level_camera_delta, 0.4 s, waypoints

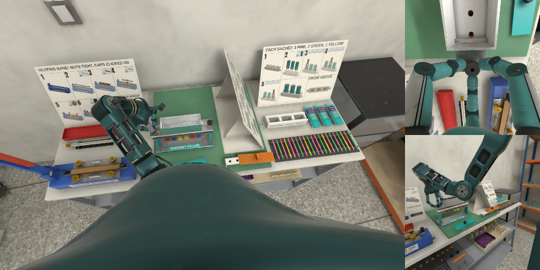R -212 661 384, 17 99 1, -39 7 -92, 23, tips 0 -21 150, 17 10 151, -16 9 150. Base. Head -7 62. Camera 823, 0 88 47, 100 0 0

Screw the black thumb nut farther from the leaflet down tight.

R501500500500475500480t500522489i471484480m527484482
